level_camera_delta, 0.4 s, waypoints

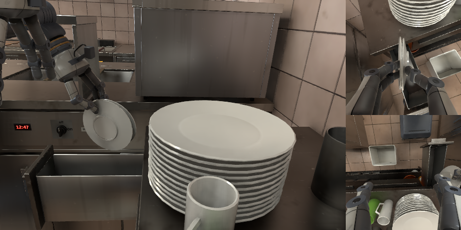R -216 95 354, 0 100 0, -7 0 100, 126, tips 0 -75 146, 12 74 147, -12 74 147. L -184 216 585, 51 86 -6, -32 12 -94, 3, tips 0 10 144, 12 -10 146, -12 -9 146. Camera 1244, 1 37 93, 100 -4 0

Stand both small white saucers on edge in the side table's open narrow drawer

R500500500500500500500 L487520492460467519497t500481491i500516492m500516492
